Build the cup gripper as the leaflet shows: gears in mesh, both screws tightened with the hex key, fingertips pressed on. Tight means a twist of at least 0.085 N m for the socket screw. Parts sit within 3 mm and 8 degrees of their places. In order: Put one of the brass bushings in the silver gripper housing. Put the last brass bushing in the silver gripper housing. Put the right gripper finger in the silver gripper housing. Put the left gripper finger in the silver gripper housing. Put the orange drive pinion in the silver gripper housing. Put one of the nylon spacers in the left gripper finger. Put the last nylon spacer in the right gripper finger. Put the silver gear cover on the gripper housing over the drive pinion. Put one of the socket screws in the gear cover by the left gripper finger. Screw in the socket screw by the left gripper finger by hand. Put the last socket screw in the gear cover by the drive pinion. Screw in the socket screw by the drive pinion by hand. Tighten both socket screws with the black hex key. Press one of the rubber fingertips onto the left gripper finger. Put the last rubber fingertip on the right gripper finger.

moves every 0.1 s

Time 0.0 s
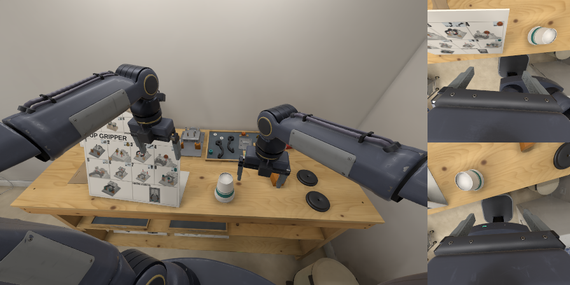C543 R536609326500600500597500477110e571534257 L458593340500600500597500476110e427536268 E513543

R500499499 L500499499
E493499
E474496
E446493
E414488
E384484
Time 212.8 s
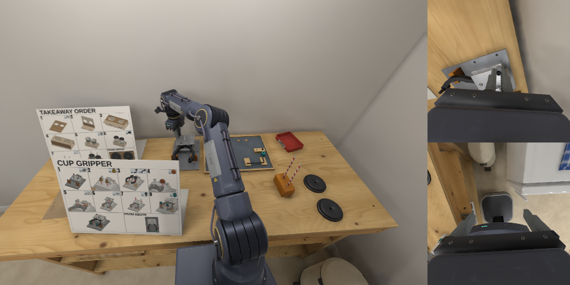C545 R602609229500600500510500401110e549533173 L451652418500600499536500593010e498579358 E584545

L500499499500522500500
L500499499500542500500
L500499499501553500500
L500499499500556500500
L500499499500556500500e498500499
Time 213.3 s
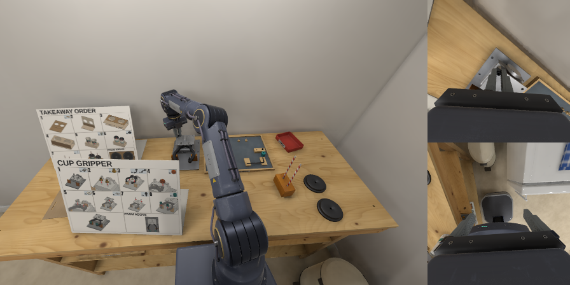C545 R602609229500600500510500401110e549533173 L451652418500600500587500550010e497577356 E584545

L501499499500557500500
L501499499500557500500
L501500499500557499500
L500500499500556499500
L500499499500557500500
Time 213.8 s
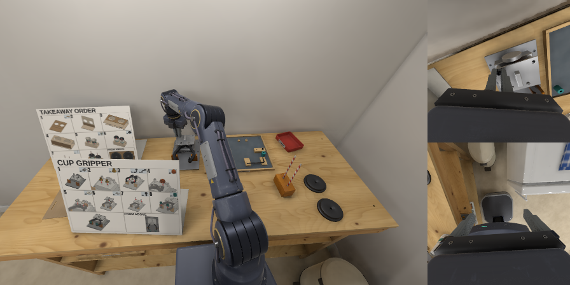C545 R602608229500600500510500401110e549533173 L451652418500600500593500463009e495576355 E584545

L500499499500557500500
L501499499500557500500
L501499499500555499500
L501499499500553499508
L501499499500534500500
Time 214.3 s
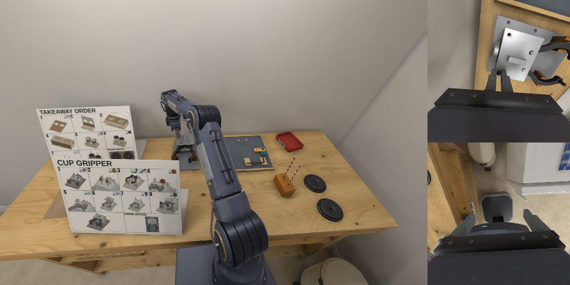C545 R602608229500600500510500401110e549533173 L451652418500600499519499402009e492575354 E584545

L501499499500514500500
hold
hold
hold
L499499499500496500500
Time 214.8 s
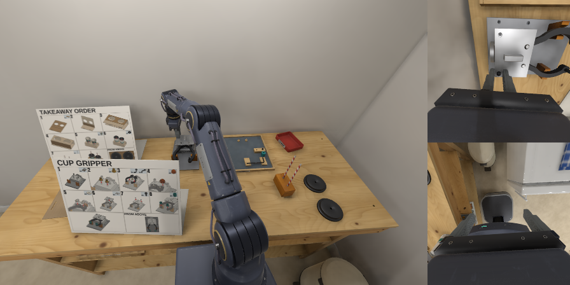C545 R602608229500600500510500401110e549533173 L452651418500600499498499400017e492575354 E584545

L499500499500477500500
L500500498500457500500
L500500498500446500500
L499499498500444500500
L499499499500443501500
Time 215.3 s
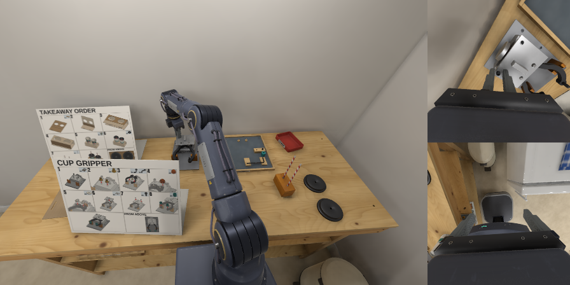C545 R602609229500600500510500401110e549533173 L451652418500600499563499422017e493576354 E584545

L500499499500444501500
L500499499500444500500
L500499498500444500500
L499499499500444500500
L500499499500443500500
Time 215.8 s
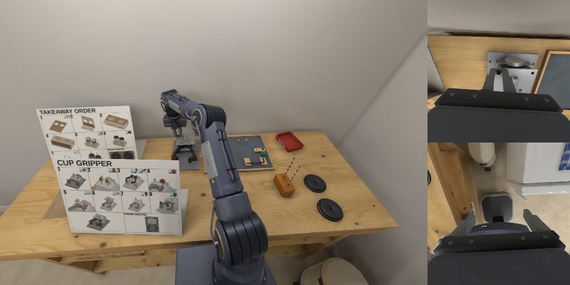C545 R602608229500600500510500401110e549533173 L451651418500600499599500510017e496577356 E584545

L500500499500444500500
L500500499500444500500
L499500499500443501500
L499500499500448501500
L499500499500466500500
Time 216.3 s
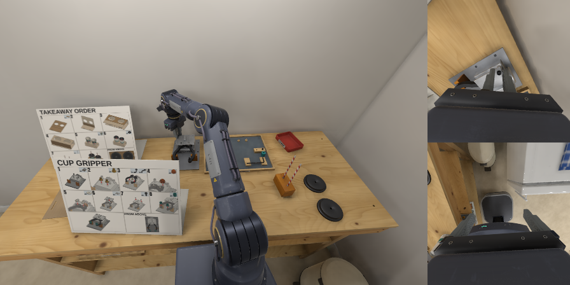C545 R602609229500600500510500401110e549533173 L451652418500600499555501584017e498578357 E584545

L499499499500486500500
hold
hold
L499500499501500500500
hold
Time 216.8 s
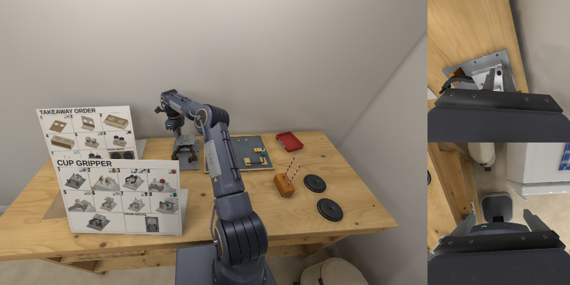C545 R602609229500600500510500401110e549533173 L451652418500600499536501593017e498579357 E584545

hold
L499499499500500500497
hold
hold
L500499499500500500497
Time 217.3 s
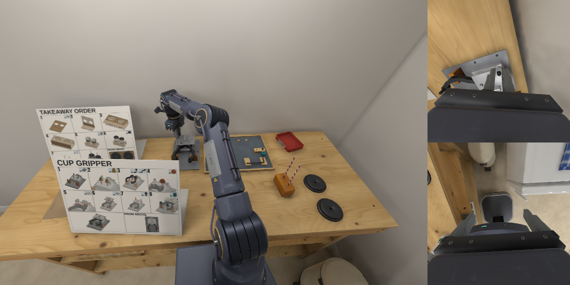C545 R602608229500600500510500401110e549533173 L451652418500600500536500593014e498578357 E584545

hold
L500499499500500500497
hold
hold
L500499498500504500500
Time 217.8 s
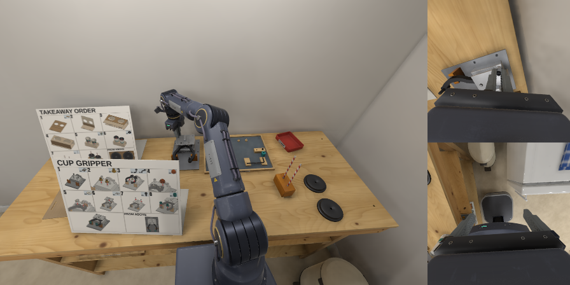C545 R602608229500600500510500401110e549533173 L451652418500600500536500593009e498579357 E584545

L500499498500522500500e501502501
L501499498499542500500
L501499498499554500500
L501499498500555499500
L500499499500495500500
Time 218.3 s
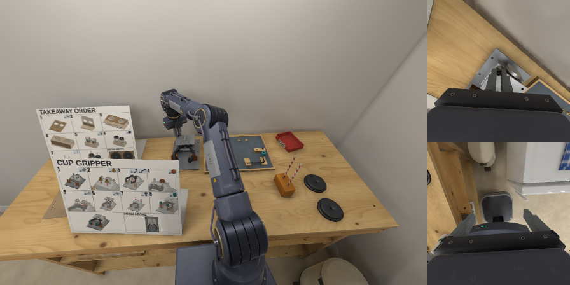C545 R602608229500600500510500401110e549533173 L451651418500600500582500558009e498578356 E584545

hold
hold
hold
hold
L500499499500501500509
hold
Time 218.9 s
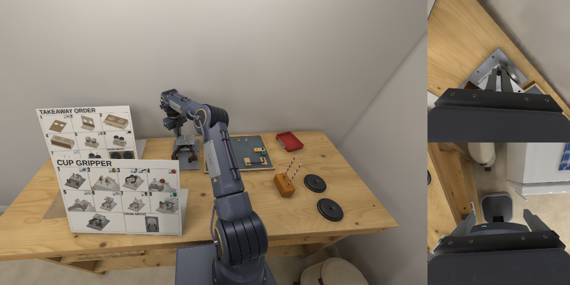C545 R602608229500600500510500401110e549533173 L451651418500600499573501568009e498578357 E584545

hold
hold
hold
hold
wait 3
L500494499
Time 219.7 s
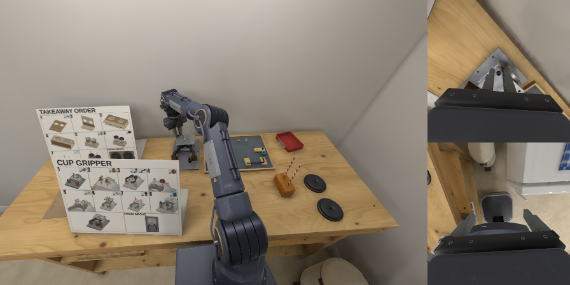C545 R602608229500600500510500401110e549533173 L451651418500600499573501568018e498578357 E584545

L500488500
L502480499
L508476498500502500500
L523480496500505500500
L537488495500508500500
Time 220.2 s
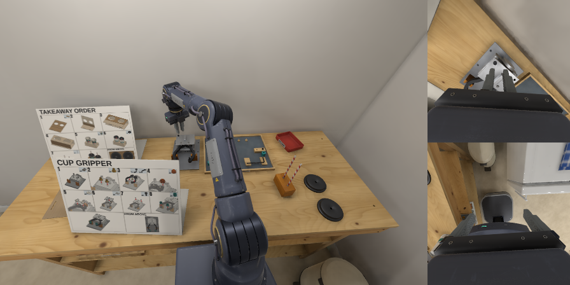C545 R602608229500600500510500401110e549533173 L455643418500600499575501566018e501573355 E584545

L546495493500510500500
L546497492500510500500
L546497492500510499500
L544496492500510499500
L545497493500511500500
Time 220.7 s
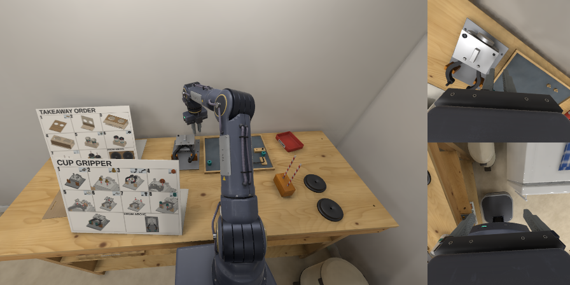C545 R602608229500600500510500401110e549533173 L480641414500600500586500550018e514561349 E584545

L547498494500511500500
L548499494500510500500
L547499494500510499500
L546499494500511499500
L545499495500511500500
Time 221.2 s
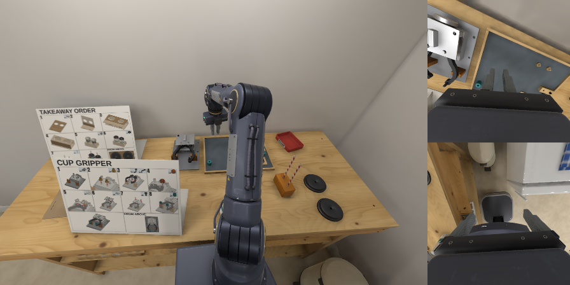C545 R602608229500600500510500401110e549533173 L504641412500600500594500533018e522554342 E584545

L544499494500510500500
L545500493500510500500
L546500493500510499500
L546501492500509499500
L545504492500507500500
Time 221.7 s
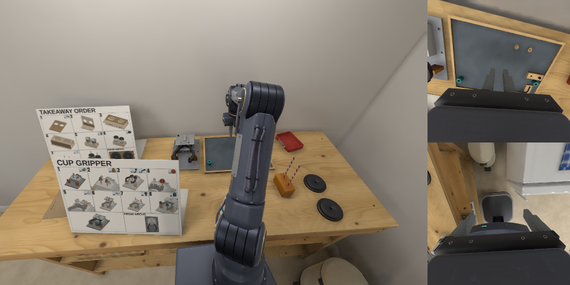C545 R602608229500600500510500401110e549533173 L526641409500600500598500518018e528550338 E584545

L543506491500504500500
L544507491500503500500
L545506491500503499500
L545508492500503499500
L544510493500503500500
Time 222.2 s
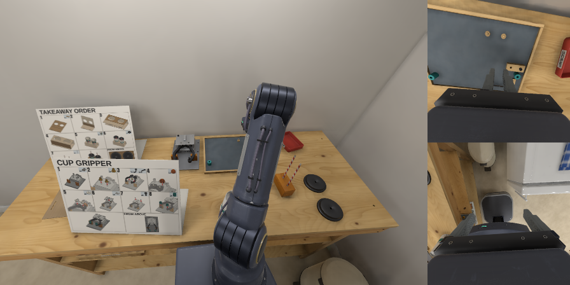C545 R602608229500600500510500401110e549533173 L551646405500600500599500511018e535551337 E584545

L542513493500503500500
L538514493
L530519494500502500500
L520523496
L510520499
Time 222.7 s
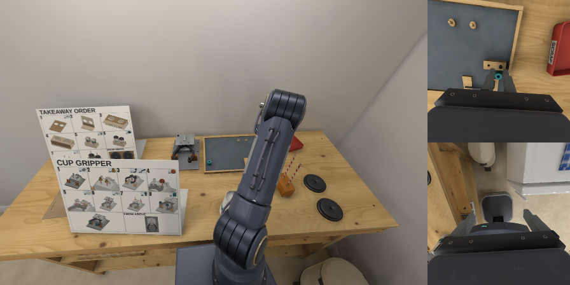C545 R602608229500600500510500401110e549533173 L566655403500600500600500507018e543557339 E584545

L505513500501500499500
L502506500
hold
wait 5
L498498499
hold
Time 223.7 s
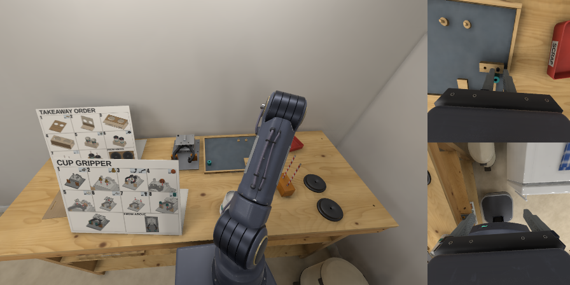C545 R602608229500600500510500401110e549533173 L568658403500600500600500507018e545558340 E584545

hold
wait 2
L499501499
L498502499
L498504499
L498504499
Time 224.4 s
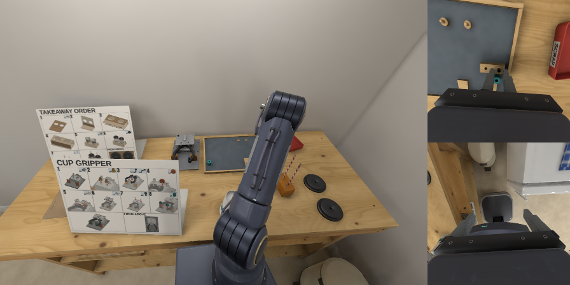C545 R602608229500600500510500401110e549533173 L567659403500600500600500508018e545559340 E584545

L499505499
L499505499
L499503499
L499501499
L499501498
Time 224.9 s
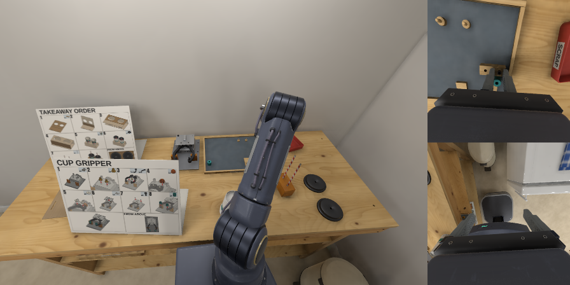C545 R602608229500600500510500401110e549533173 L567662403500600500600500507018e545560341 E584545

L499501498
L499500499
hold
hold
L499499499
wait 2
L500499499500500500482
L501499499
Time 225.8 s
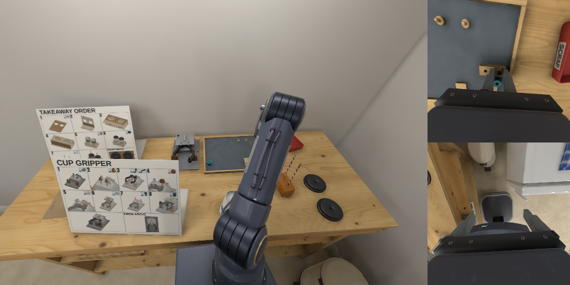C545 R602608229500600500510500401110e549533173 L567662403500600500600500508018e545560341 E584545

hold
hold
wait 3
L500495500
L499489500
L497477499
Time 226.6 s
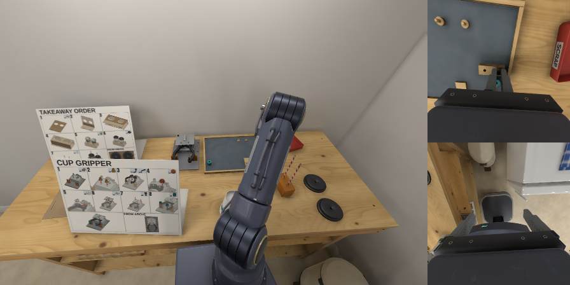C545 R602608229500600500510500401110e549533173 L567661403500600500600500507009e545559341 E584545

L494468498
L487461497
L478461498500499500500
L467471502500495500500
L458485506499491500500
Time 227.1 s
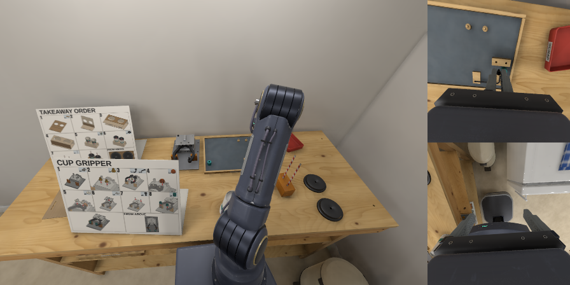C545 R602608229500600500510500401110e549533173 L559644404501600501599499510009e538551335 E584545

L453494507499490500500
L453495507500490500500
L452496508500489500500
L453496510500489501500
L452496511500489501500
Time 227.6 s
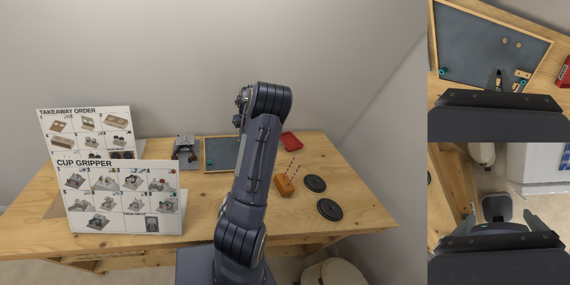C545 R602608229500600500510500401110e549533173 L535642408500600500596500529009e532551337 E584545

L452496510501489500500
L450495509501489500500
L450495508500489500500
L452495507500489500500
L453495506500489500500
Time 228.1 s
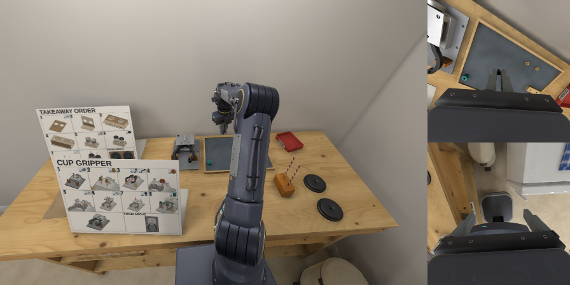C545 R602608229500600500510500401110e549533173 L513640413500600500589500545009e526554341 E584545

L454495507501488500500
L456497509500487500500
L458501509500485500500
L458504508500482500500
L459504507501482500500
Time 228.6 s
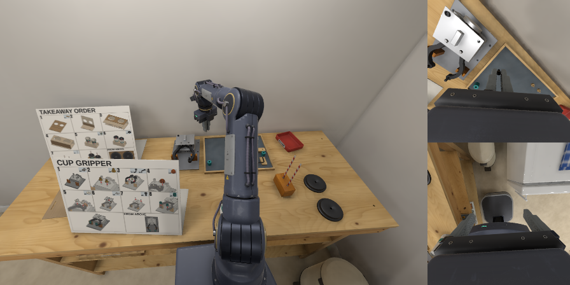C545 R602608229500600500510500401110e549533173 L490640417500600500576500565009e519561348 E584545

L461505508501483500500
L465509506500487500500
L470513504500492500500
L479513501
L487510498501499501500
